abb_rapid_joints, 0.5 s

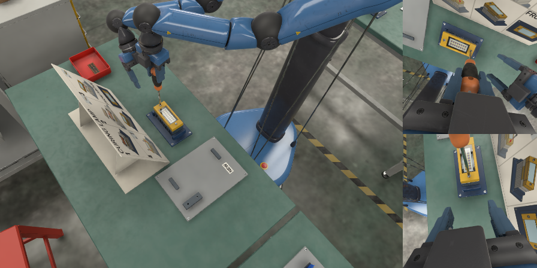R joints 26 21 67 32 -103 -113, 512 -296 952, 0 57 -82, 100 0 0, 68. L joints -43 47 51 0 -100 53, 522 -201 1077, -1 1 -100, 17 -99 -1, 31. Torso joints 845. Base. Camera 844 347 1824, -35 -34 -88, -76 65 5
T_ROB_R: MoveAbsJ [25.8,20.8,67.2,32.0,-102.7,-112.6], vmax, fine, tool0;
T_ROB_R: g_MoveTo 67.6;
T_ROB_L: MoveAbsJ [-43.3,47.1,51.5,0.0,-99.6,53.0], vmax, fine, tool0;
T_ROB_L: g_MoveTo 30.9;
Set_torso [844.8];
Set_base [0.0,0.0,0.0];

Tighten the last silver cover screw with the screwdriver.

T_ROB_R: MoveAbsJ [25.8,21.0,66.9,32.0,-102.5,-112.6], vmax, fine, tool0;
T_ROB_L: MoveAbsJ [-43.4,47.4,50.0,0.0,-98.4,52.9], vmax, fine, tool0;
T_ROB_L: g_MoveTo 0.5;
Set_base [0.1,-0.1,0.0];
